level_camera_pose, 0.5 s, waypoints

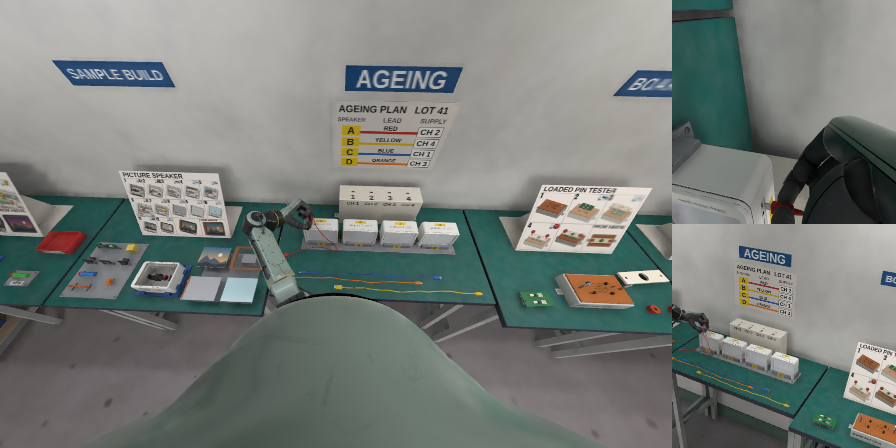R -96 763 558, 81 59 -1, 4 -3 100, 0, tips 23 42 128, 25 64 132, 9 54 75, -13 51 67. Base. Camera 1676, 0 82 58, 100 0 0
R476691390581559499504497600000t500500500i500500500m500500500r500500500 B500500500

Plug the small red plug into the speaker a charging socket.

R476691389581559499504497600000t503507497i502492495
